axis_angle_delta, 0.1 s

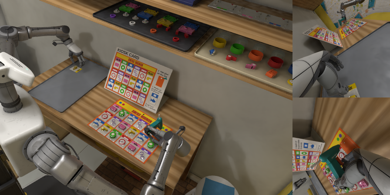R 591 -256 100, -20 98 3, 38 10 -92, 43, tips 14 23 137, 24 102 138, 9 63 127, -12 64 126. L 591 524 87, 2 -1 -100, -40 92 -1, 54, tips 13 -15 134, 25 -86 135, 7 -86 136, -11 -43 71. Base. Camera -26 -772 1063, 54 50 -68, 74 -67 9

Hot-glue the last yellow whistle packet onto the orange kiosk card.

right position: 0.0 0.0 0.0; rotation: 0.09 -0.96 0.27 0.1; gripper: 2.9; thumb: 0.9 4.4 -1.4; index: -0.3 0.2 0.0; middle: -0.3 -1.4 -0.8; ring: 0.0 -1.6 -0.7
left position: 0.4 4.6 -1.0; rotation: 0.11 0.15 -0.98 6.3; gripper: 5.5; thumb: 0.0 0.0 0.0; index: 0.0 0.1 0.0; middle: 0.0 0.0 0.0; ring: 0.0 0.0 -0.1
base: 0.0 0.0 0.0
